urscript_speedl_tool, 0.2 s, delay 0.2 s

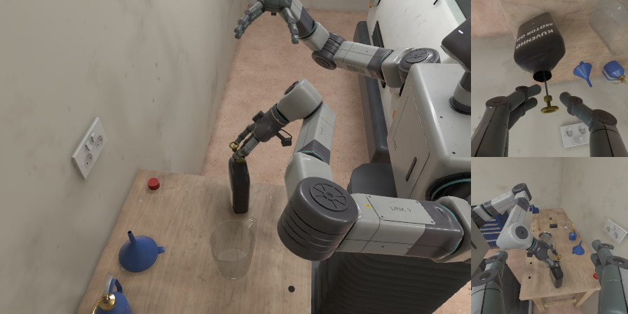R 80 470 850, -22 39 -89, -97 -2 23, 126, tips 0 -75 146, 12 74 147, -12 74 147. L 10 725 686, -63 78 1, -24 -18 -95, 31, tips 0 25 146, 12 -21 146, -12 -26 146. Camera 980, 0 74 67, 100 0 0

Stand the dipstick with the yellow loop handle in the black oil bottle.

speedl(in_tool([0.000, 0.000, 0.000, 0.00, 0.00, 0.00]), a=5) # right
rq_move(0) # right
set_thumb([0.000, 0.000, 0.000]) # right
set_index([0.000, 0.000, 0.000]) # right
set_middle([0.000, 0.000, 0.000]) # right
speedl(in_tool([0.000, 0.000, 0.000, 0.00, 0.00, 0.00]), a=5) # left
rq_move(142) # left
set_thumb([0.000, 0.000, 0.000]) # left
set_index([0.000, 0.000, 0.000]) # left
set_middle([0.000, 0.006, 0.001]) # left
